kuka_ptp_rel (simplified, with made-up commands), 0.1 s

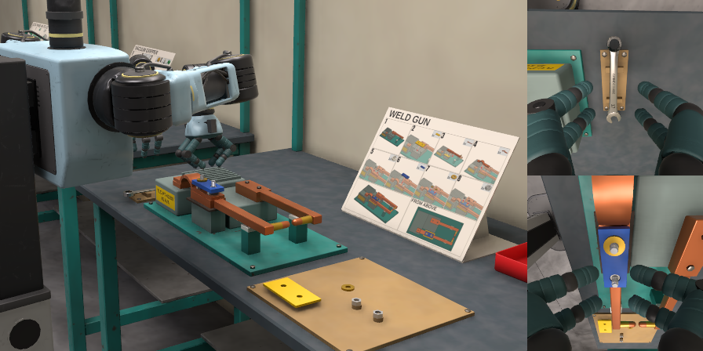R joints 93 -15 -100 60 -84 92 -99, 435 107 140, -2 -18 -98, 99 -11 0, 28, tips 19 -22 109, 19 22 109, -19 22 109, -19 -22 109. L joints 108 79 -117 101 -91 79 106, 449 425 130, 3 3 -100, 11 99 3, 49, tips 19 33 131, 19 -32 131, -19 -32 131, -19 33 131. Torso joints 765. Base. Camera -524 -1290 611, 60 75 -27, 78 -63 1

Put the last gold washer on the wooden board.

R: GRIP(27.9)
L: GRIP(49.4)
